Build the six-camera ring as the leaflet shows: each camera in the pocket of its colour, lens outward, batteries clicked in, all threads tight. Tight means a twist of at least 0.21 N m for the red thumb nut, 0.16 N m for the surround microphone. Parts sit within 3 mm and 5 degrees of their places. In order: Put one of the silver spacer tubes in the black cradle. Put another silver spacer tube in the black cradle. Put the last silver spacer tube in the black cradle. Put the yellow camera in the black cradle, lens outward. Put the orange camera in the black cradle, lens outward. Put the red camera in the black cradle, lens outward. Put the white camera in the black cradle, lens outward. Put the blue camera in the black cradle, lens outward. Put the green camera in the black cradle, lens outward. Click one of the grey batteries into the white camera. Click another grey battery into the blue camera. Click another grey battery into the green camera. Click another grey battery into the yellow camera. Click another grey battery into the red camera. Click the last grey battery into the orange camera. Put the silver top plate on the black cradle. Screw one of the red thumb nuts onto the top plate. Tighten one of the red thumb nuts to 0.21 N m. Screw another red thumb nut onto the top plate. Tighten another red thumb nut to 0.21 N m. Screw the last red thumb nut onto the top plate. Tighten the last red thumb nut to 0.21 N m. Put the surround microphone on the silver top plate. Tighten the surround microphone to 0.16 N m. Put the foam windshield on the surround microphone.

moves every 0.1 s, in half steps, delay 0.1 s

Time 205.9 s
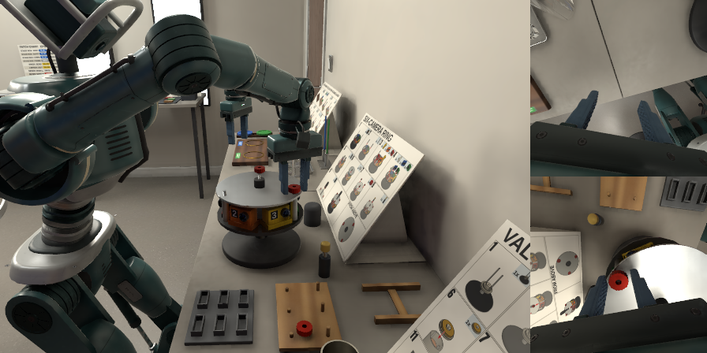C522 R515581436500600500406500465036e474504378 L477577527500600500451500413062e419526575

R500500502500454500500
R500500502500410500500
R500500500500388500500
R500500500500384500500
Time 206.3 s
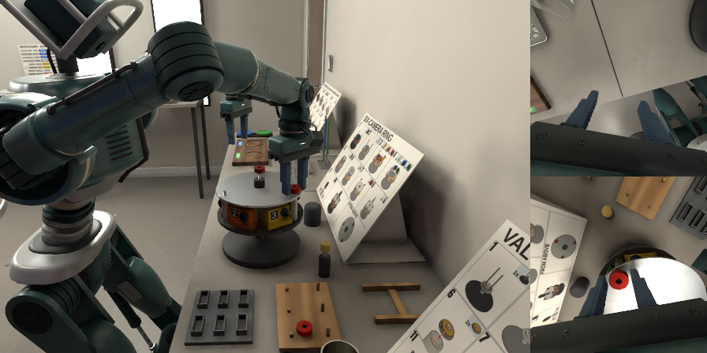C522 R515581436500600500429500429036e474506377 L477577527500600500451500413062e419526575

R500500500500386500500e506518490
R500500500500384500500
R500500500500384500500
R500502498500384500500
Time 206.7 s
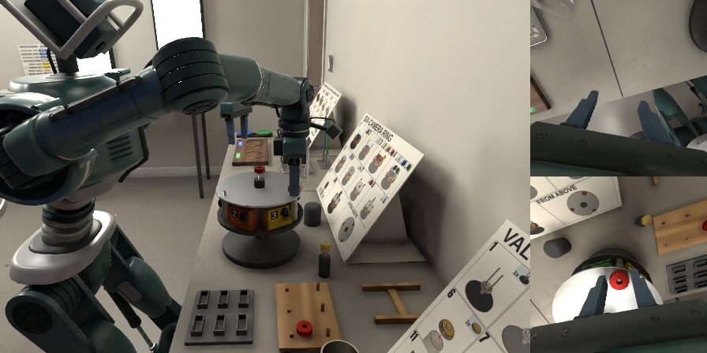C522 R515581436500600500504500400036e476510374 L477577527500600500451500413062e419526575

R500500498500382500500
R500498500500384500500e504514494
R500498500500384500500
R500500500500384500500
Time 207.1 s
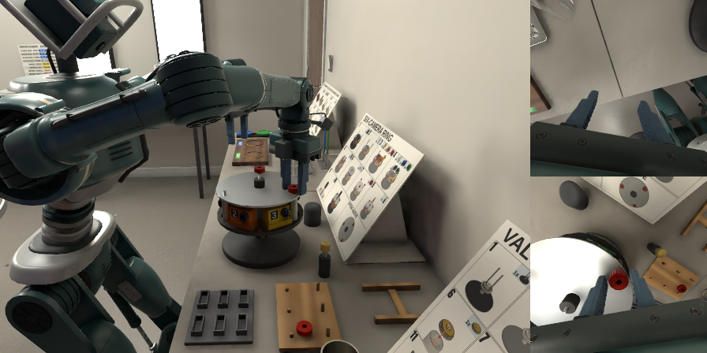C522 R515581436500600499577499436036e477514372 L477577527500600500451500413062e419526575

R500502500500384500500
R500500502500382500500
R500500500500384500500e502512496
R500500498500384502500
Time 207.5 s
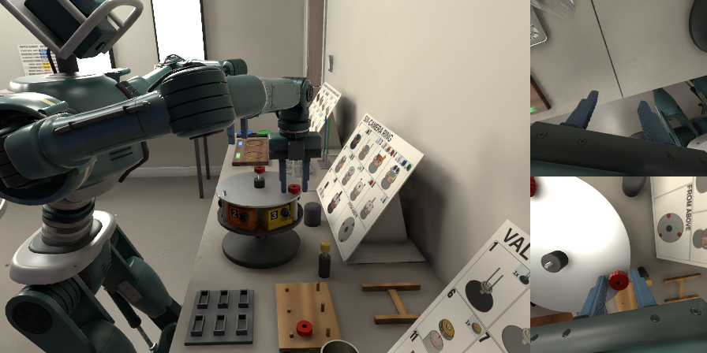C522 R515581436501600500599499515036e478518371 L477577527500600500451500413062e419526575

R500500500500384502500
R500500500500384500500
R500500500500384500500
R500500500500384500500e502508498
